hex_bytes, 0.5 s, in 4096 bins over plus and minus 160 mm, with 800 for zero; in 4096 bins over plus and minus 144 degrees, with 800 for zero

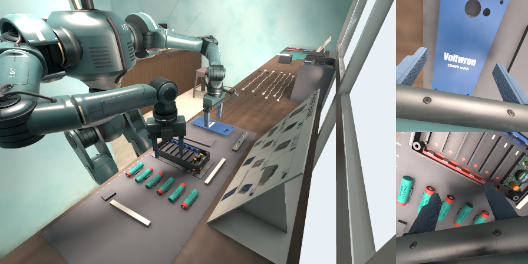R -88 390 479, 1 100 0, 99 -1 16, 66. L 75 419 753, 0 100 0, -55 0 -83, 100. Base. Camera 462, 1 54 84, 100 -2 0

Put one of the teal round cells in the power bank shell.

8783298B98007FD5BE4EB800800800800800800183800800800
